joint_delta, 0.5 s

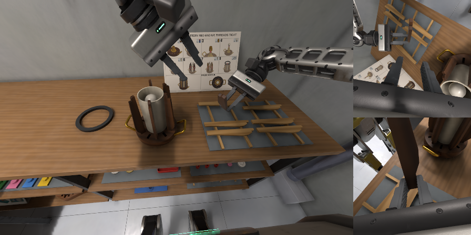R joints 99 53 -114 79 -32 84 62, 430 -219 126, -36 66 -66, 77 61 18, 20. L joints 139 24 -115 108 -42 40 80, 384 -60 300, 15 -60 -79, -19 77 -61, 36. Torso joints 416. Base. Head -5 48. Camera 119 -7 428, 67 -6 -74, -9 -100 0

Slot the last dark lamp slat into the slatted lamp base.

R528562464601529377693480 L500500499502499498501500 T501 B500500500
